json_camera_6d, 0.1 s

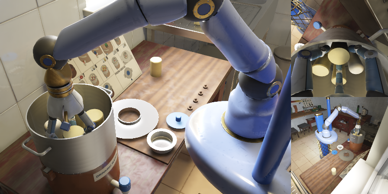R -196 101 761, 2 78 63, -96 -16 23, 55, tips 0 -36 146, 30 17 147, -31 17 146. Base. Camera 805, -1 -79 -62
{"arm": {"position": [-0.196, 0.101, 0.761], "rotation": [-0.275, 0.611, -0.742, -0.961, -0.155, 0.228], "gripper": 0.055, "thumb": [0.000, -0.036, 0.146], "index": [0.030, 0.017, 0.147], "middle": [-0.031, 0.017, 0.146]}, "base": [0.000, 0.000, 0.000]}

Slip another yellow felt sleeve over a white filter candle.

{"arm": {"position": [-0.196, 0.093, 0.755], "rotation": [-0.275, 0.611, -0.742, -0.961, -0.156, 0.228], "gripper": 0.058, "thumb": [0.000, -0.038, 0.146], "index": [0.032, 0.018, 0.147], "middle": [-0.033, 0.018, 0.146]}, "base": [0.000, 0.000, 0.000]}
